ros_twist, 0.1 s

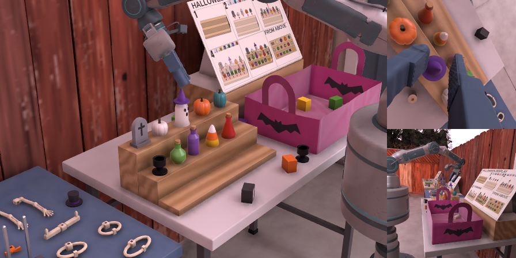R 608 190 263, -53 -10 -84, -54 81 24, 30. Base. Camera -345 1408 861, 54 -72 -43, -80 -60 -1

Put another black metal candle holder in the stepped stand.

twist: {linear: {x: -0.076, y: -0.060, z: 0.109}, angular: {x: -0.17, y: -0.19, z: -0.41}}
gripper: {position: 0.030}
cmd_vel: {linear: {x: 0.000, y: 0.000}, angular: {z: 0.00}}
